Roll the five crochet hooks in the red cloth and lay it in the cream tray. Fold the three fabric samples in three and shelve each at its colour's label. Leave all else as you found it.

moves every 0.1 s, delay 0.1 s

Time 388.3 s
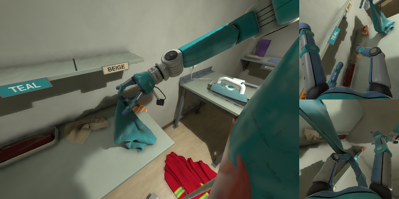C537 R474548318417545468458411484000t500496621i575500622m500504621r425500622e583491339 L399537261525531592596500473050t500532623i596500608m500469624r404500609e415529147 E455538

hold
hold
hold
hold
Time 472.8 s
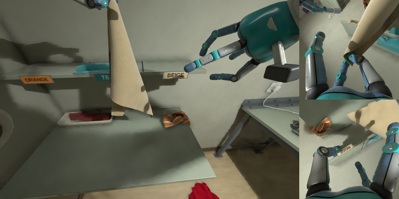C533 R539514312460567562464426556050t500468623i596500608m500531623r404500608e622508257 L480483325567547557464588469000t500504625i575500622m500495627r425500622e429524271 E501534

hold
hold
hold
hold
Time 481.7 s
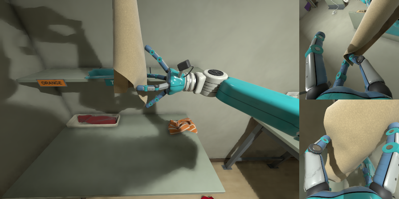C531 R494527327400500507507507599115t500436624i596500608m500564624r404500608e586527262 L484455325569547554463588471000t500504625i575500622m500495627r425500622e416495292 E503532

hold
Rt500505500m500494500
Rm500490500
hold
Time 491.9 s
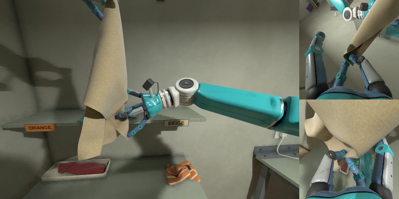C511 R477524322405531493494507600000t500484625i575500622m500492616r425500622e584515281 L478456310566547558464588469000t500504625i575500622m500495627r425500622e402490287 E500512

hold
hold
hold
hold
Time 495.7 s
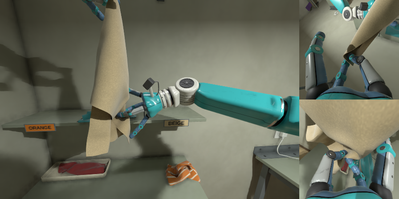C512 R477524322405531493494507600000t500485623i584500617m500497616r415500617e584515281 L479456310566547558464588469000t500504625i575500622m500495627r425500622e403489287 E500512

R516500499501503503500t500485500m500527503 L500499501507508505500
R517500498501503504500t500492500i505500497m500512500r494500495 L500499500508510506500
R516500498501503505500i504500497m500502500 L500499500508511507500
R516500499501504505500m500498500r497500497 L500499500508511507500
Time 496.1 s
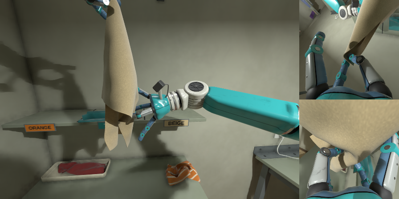C512 R484524323404526497498505600043t500473623i593500611m500529623r407500611e590519277 L479456311569547555455587481000t500504625i575500622m500495627r425500622e401490286 E500512

R515500499501504505500m500498500 L499499500509510506500
R515500499500503505500 L499499500509510506500
R515499499501503505500 L500499500509511506500
R514500499501504505500 L500499501509511505500
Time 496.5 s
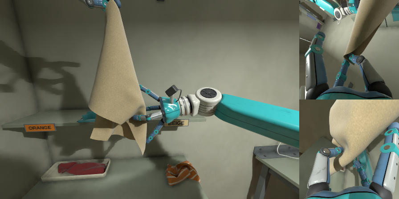C512 R491525323402519502503505600041t500473623i596500609m500527623r404500609e595524272 L479457311573548550445583501000t500504625i575500622m500495627r425500622e399491285 E500512

R514500499501504505500 L500499500509511505500
R514500499501503505500 L500499500509510505500
R514500499501503506500 L501499500510510505500
R514500498501504506500 L501499501510510505500
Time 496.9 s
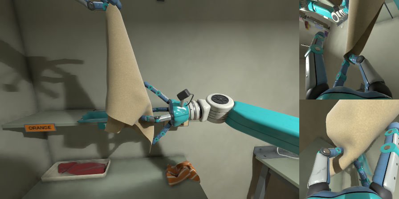C512 R497525323401511508508503600041t500473623i596500609m500527623r404500609e598528266 L479457312576547544440577521000t500504625i575500622m500496627r425500622e398492284 E500512

R514499497501504505500 L500499501510510505500
R514499496502504505500 L500499501510511504500
R514500495502503505500 L500500501510511504500
R514500495502503505500 L500500501510510504500
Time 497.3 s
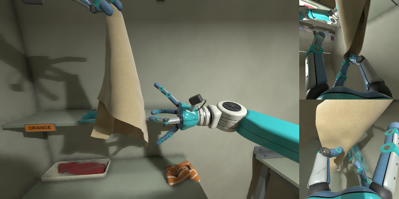C511 R503526322401503514514502599041t500473623i596500609m500527623r404500609e601533259 L479458313580546538440568542000t500504625i575500622m500496627r425500622e398493284 E500512

R514499495502504506500 L500499501511510504500
R514500493501504506500 L500499501511510503500
R514500493501504505500e505509482 L500499501510510503500
R514500493502504505500e504509482 L500499501510510503500
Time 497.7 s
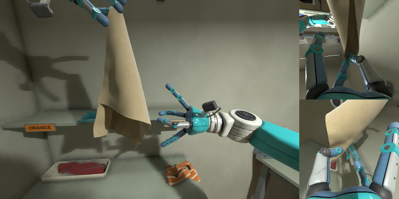C512 R509526320402494519519502598041t500473623i596500609m500527623r404500609e602539251 L479458314583545533444557561000t500504625i575500622m500496627r425500622e397494283 E500512

R514500493503504506500e500510481 L500499501511510503500
R514499493503503506500e498510481 L500499500511510503500
R511499494502503505500 L500499499509508502500
R507499495501502503500 L500499500506505501500
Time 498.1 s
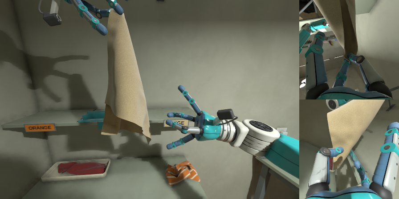C512 R516527318404486524524500597041t500473623i596500609m500527623r404500609e603543243 L479458314585545527453543577000t500504625i575500622m500496627r425500622e398495283 E500512

R503499497 L500498500503503500500
R501499499500500501500 L500498499501501500500
hold
hold
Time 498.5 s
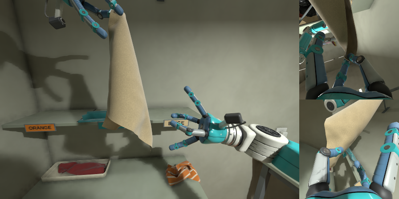C512 R518527317405483526526500596041t500473623i596500609m500527623r404500609e602544240 L480459315586544525457539581000t500504625i575500622m500496627r425500622e398496283 E500512

hold
hold
hold
R500498499
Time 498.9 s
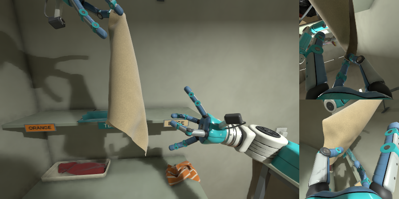C511 R518527317405482526526500596041t500473623i596500609m500527623r404500609e602544240 L479459315586544526456539581000t500504625i575500622m500496627r425500622e398496283 E500512

hold
hold
hold
hold
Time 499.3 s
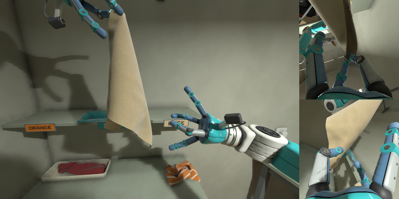C511 R518527317405482526526500596041t500473623i596500609m500527623r404500609e602544240 L479459315586544526456539581000t500504625i575500622m500496627r425500622e398496283 E500512

hold
hold
hold
hold
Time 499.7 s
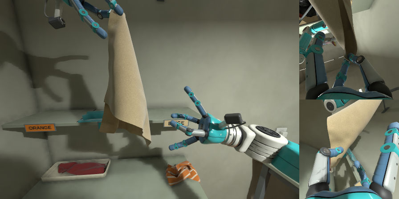C511 R518527317405482526526500596041t500473623i596500609m500527623r404500609e602544240 L479459315586544526456539581000t500504625i575500622m500496627r425500622e398496283 E500512

hold
hold
hold
hold
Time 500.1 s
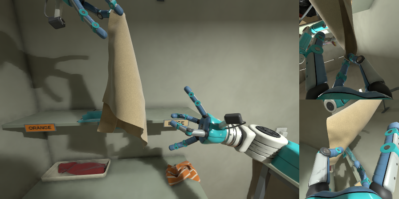C511 R518527317405482526526500596041t500473623i596500609m500527623r404500609e602544240 L479459315586544526456539581000t500504625i575500622m500496627r425500622e398496283 E500512

hold
hold
hold
hold
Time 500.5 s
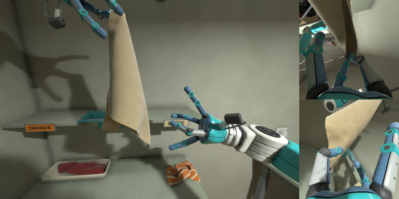C511 R518527317405482526526500596041t500473623i596500609m500527623r404500609e602544240 L479459315586544526456539581000t500504625i575500622m500496627r425500622e398496283 E500512

hold
hold
hold
hold
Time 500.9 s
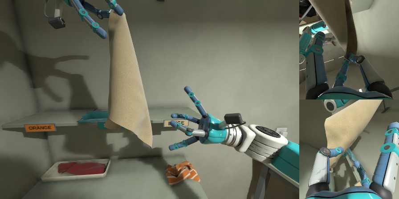C511 R518527317405482526526500596041t500473623i596500609m500527623r404500609e602544240 L479459315586544526456539581000t500504625i575500622m500496627r425500622e398496283 E500512

hold
hold
hold
hold
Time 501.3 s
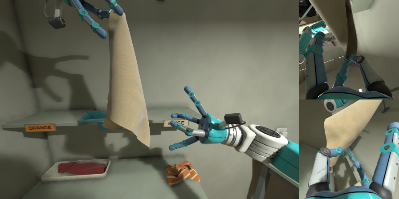C511 R518527317405482526526500596041t500473623i596500609m500527623r404500609e602544240 L479459315586544526456539581000t500504625i575500622m500496627r425500622e398496283 E500512

hold
hold
hold
hold
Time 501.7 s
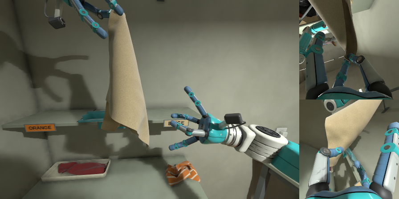C511 R518527317405482526526500596041t500473623i596500609m500527623r404500609e602544240 L479459315586544526456539581000t500504625i575500622m500496627r425500622e398496283 E500512

hold
hold
hold
hold
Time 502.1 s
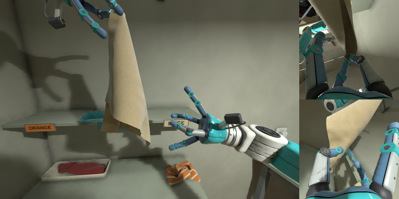C511 R518527317405482526526500596041t500473623i596500609m500527623r404500609e602544240 L479459315586544526456539581000t500504625i575500622m500496627r425500622e398496283 E500512

hold
hold
hold
hold
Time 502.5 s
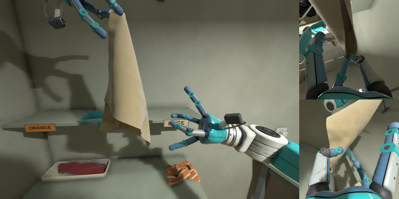C511 R518527317405482526526500596041t500473623i596500609m500527623r404500609e602544240 L479459315586544526456539581000t500504625i575500622m500496627r425500622e398496283 E500512

hold
hold
hold
hold
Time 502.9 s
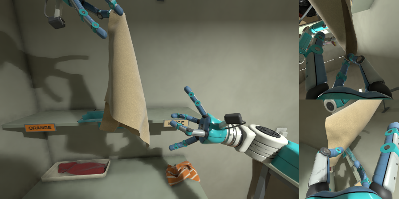C511 R518527317405482526526500596041t500473623i596500609m500527623r404500609e602544240 L479459315586544526456539581000t500504625i575500622m500496627r425500622e398496283 E500512

hold
hold
hold
hold
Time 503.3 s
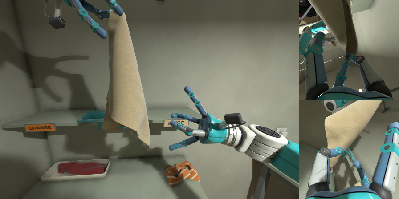C511 R518527317405482526526500596041t500473623i596500609m500527623r404500609e602544240 L479459315586544526456539581000t500504625i575500622m500496627r425500622e398496283 E500512

hold
hold
hold
R501498498500501500500 L501498500500498502500
R501498498500502500500 L502498501500496504500
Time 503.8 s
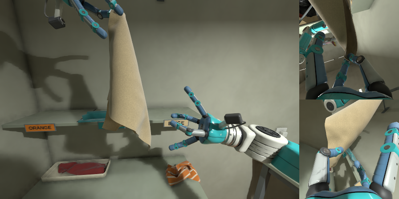C511 R518527317405482526526500596041t500473623i596500609m500527623r404500609e602544240 L479459315586544526456539581000t500504625i575500622m500496627r425500622e398496283 E500512

R502498497500503500500 L504498501500493506500
R503498496500503500500 L504498502500491508500
R503498496500503500500 L504498502500490508500
R503499496500503500500 L504498502500489508500
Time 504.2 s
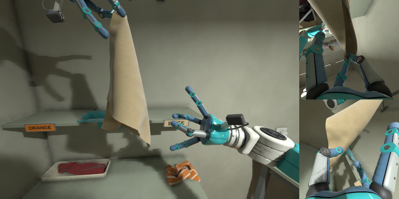C511 R518527316406483529530500595041t500473623i596500609m500527623r404500609e603545237 L481459316579551533446535576000t500504625i575500622m500496627r425500622e398490285 E500512

R503498496501503500500 L505499502500489508500
R503498497501504500500 L505499502501489508500
R503498497500504500500 L504498502501489507500
R503498497500503500500 L504498502502488506500e511486505
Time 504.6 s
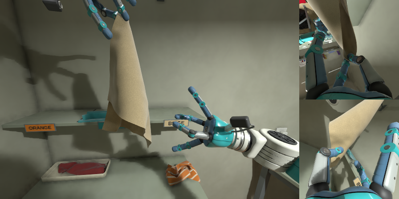C511 R520527315408482534535499594041t500473623i596500609m500527623r404500609e604545234 L482459318566560545430527566000t500504624i575500622m500496627r425500622e400482287 E500512

R503499497500503500500 L504499502502488506500e512487505
R503500496501503501500 L505499503502489506500e511484504
R503500496501504501500 L505499503503489506500
R503498497500504501500 L504499502504488505500
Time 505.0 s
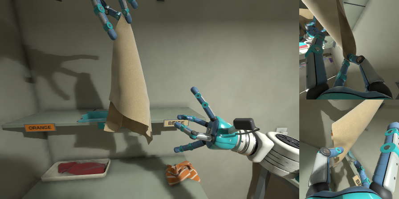C512 R521527314410482539539499592041t500473623i596500609m500527623r404500609e604546231 L484459320551564557418518554000t500504624i575500622m500496627r425500622e404475289 E500512

R503498497500503501500 L504499501504488505500e506480501
R503499497501503501500 L505499502504489505500e505476500
R502499497501503501500 L505499502504489505500e504475499
R502499496500503501500 L504499502505488504500e505474498
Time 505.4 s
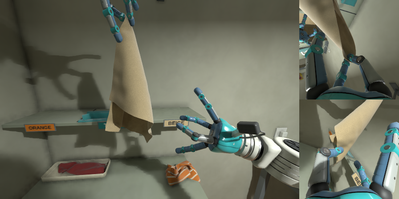C512 R523528313412480543544499590041t500473623i596500609m500527623r404500609e604547227 L485460321535564569408509539000t500504624i575500622m500496627r425500622e407467289 E500512

R503498496500503501500 L504499503506488503500e506474497
R503498496501503500500 L505498502506489503500e509474497
R503499497501504501500 L505499502506489503500e511476497
R503499497501504501500 L505499502506489503500e513477497
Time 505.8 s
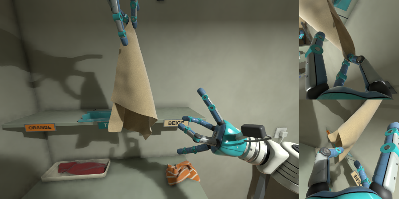C511 R524528312414479547548499588041t500473623i596500609m500527623r404500609e604548224 L487460323519559578403501523000t500503624i575500622m500496627r425500622e410456288 E500512

R503499497500503501500 L504499502507490503500e514480497
R503499497501503501500 L505500502508490503500e515479496
R503499497501503502500 L505500502508490503500e516478495
R502499497501503502500 L504500502508490502500e517480495
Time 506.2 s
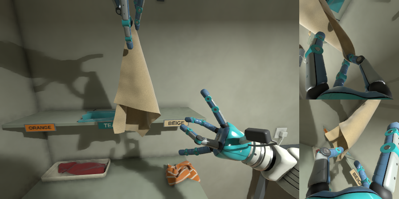C511 R525528312417477551553499585041t500473623i596500609m500527623r404500609e602549220 L489461325503551586400495507000t500503624i575500622m500496627r425500622e416446287 E500512

R502499496501503501500 L504500502509490502500e518482495
R503499496501503501500 L504500503509491502500e519484495
R503499497500502501500 L504499502507493501500e515487495
R502498498500502501500 L503499501505495501500e512491496
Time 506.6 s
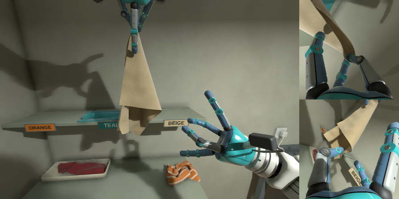C511 R526528310420475555557499582041t500473623i596500609m500527623r404500609e600551216 L490461327489539591401492491000t500503624i575500622m500496627r425500622e424439285 E500512

hold
L500498499501499500500
hold
hold
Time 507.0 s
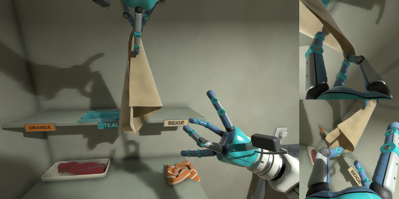C511 R527528310421474556558500581041t500473623i596500609m500527623r404500609e599551215 L491461327484534592401492486000t500503624i575500622m500496627r425500622e427436284 E500512

hold
hold
hold
hold
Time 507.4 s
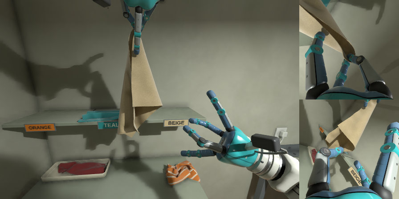C511 R527528310421474556558500581041t500473623i596500609m500527623r404500609e599551215 L491461327484534593401492486000t500503624i575500622m500496627r425500622e427436284 E500512

hold
hold
hold
hold
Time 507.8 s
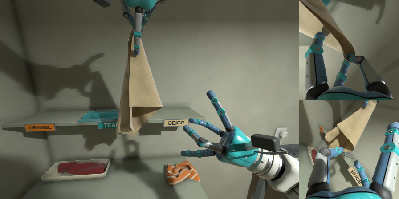C511 R527528310421474556558500581041t500473623i596500609m500527623r404500609e599551215 L491461327484534593401492486000t500503624i575500622m500496627r425500622e427436284 E500512

hold
hold
hold
hold
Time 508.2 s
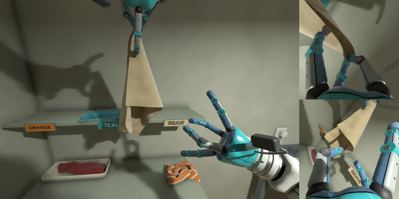C511 R527528310421474556558500581041t500473623i596500609m500527623r404500609e599551215 L491461327484534593401492486000t500503624i575500622m500496627r425500622e427436284 E500512

hold
hold
hold
hold
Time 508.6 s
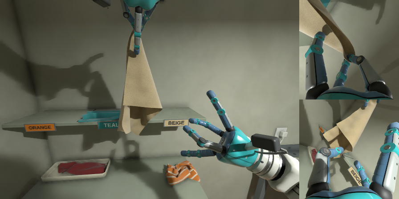C511 R527528310421474556558500581041t500473623i596500609m500527623r404500609e599551215 L491461327484534593401492486000t500503624i575500622m500496627r425500622e427436284 E500512

hold
hold
hold
hold
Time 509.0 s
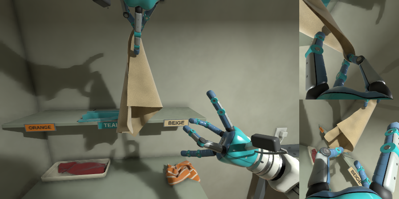C511 R527528310421474556558500581041t500473623i596500609m500527623r404500609e599551215 L491461327484534593401492486000t500503624i575500622m500496627r425500622e427436284 E500512

hold
hold
hold
hold
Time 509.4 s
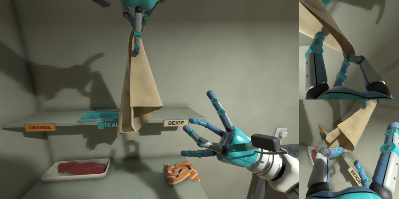C511 R527528310421474556558500581041t500473623i596500609m500527623r404500609e599551215 L491461327484534593401492486000t500503624i575500622m500496627r425500622e427436284 E500512

hold
hold
hold
hold
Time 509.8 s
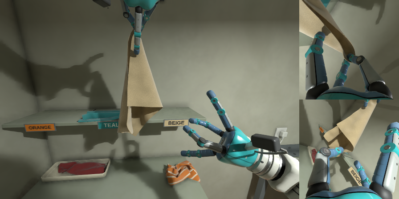C511 R527528310421474556558500581041t500473623i596500609m500527623r404500609e599551215 L491461327484534593401492486000t500503624i575500622m500496627r425500622e427436284 E500512

hold
hold
hold
hold
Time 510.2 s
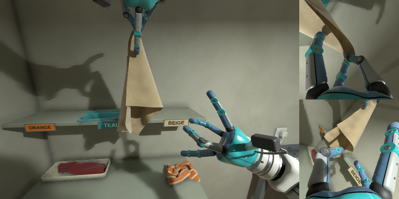C511 R527528310421474556558500581041t500473623i596500609m500527623r404500609e599551215 L491461327484534593401492486000t500503624i575500622m500496627r425500622e427436284 E500512

hold
hold
hold
hold
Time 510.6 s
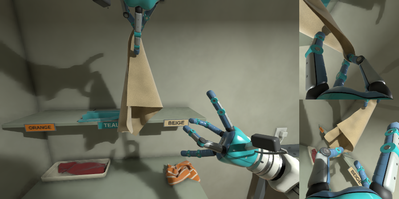C511 R527528310421474556558500581041t500473623i596500609m500527623r404500609e599551215 L491461327484534593401492486000t500503624i575500622m500496627r425500622e427436284 E500512

hold
hold
hold
hold
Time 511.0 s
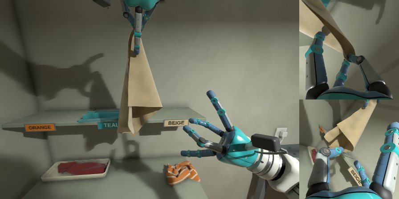C511 R527528310421474556558500581041t500473623i596500609m500527623r404500609e599551215 L491461327484534593401492486000t500503624i575500622m500496627r425500622e427436284 E500512

hold
hold
hold
hold
hold
